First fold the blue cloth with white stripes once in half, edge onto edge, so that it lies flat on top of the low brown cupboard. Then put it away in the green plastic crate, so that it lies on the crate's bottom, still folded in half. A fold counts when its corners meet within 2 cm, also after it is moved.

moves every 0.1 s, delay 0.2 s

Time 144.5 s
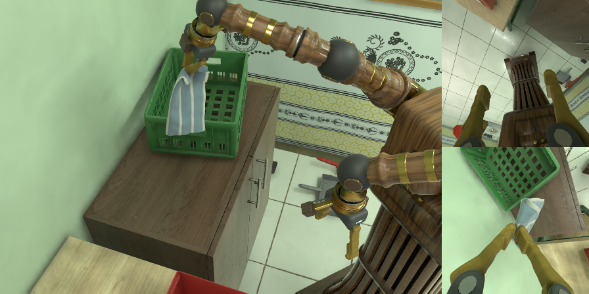C546 R479660480469590530536541416002e570633448 L564708377500600500456500590100e632619356

R514499567504515501500
R514500566504515501500
R514500567504515501500
R514500567503515501500
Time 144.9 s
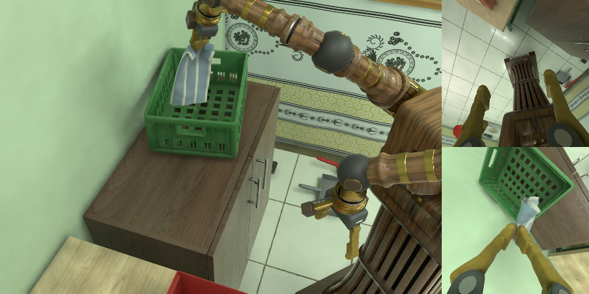C546 R483659504474588540518545413002e567633455 L564708377500600500456500590100e632619356

R514500567503514501500
R514500566504514501500
R514501565504514501500
R514501558504513501500
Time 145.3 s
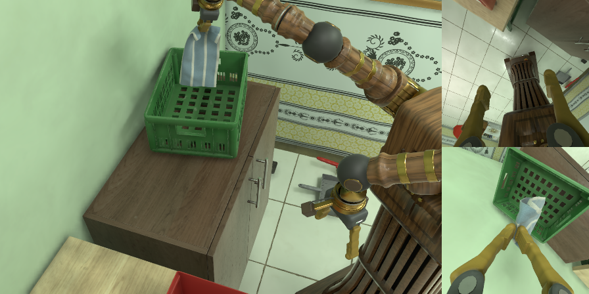C546 R487659527482586547502548412002e563634467 L564708377500600500456500590100e632619356

R512501548503511501500
R510501530502507501500
hold
hold
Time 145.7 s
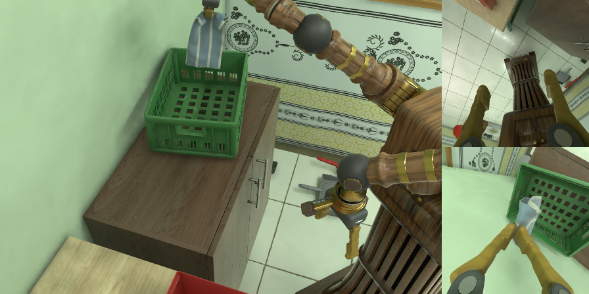C546 R490659545488584552489551415002e561636479 L564708377500600500456500590100e632619356

R504500499
hold
hold
R504501500
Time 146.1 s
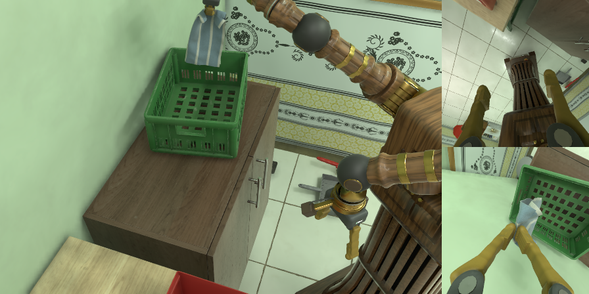C546 R491659546488584553489552415002e561636480 L564708377500600500456500590100e632619356

hold
hold
hold
hold
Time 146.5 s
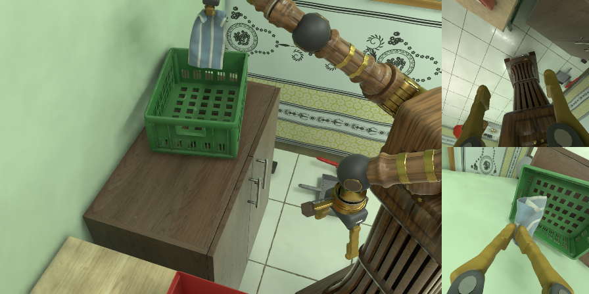C546 R491659546488584553489552415002e561636480 L564708377500600500456501590100e632619356

hold
hold
hold
hold
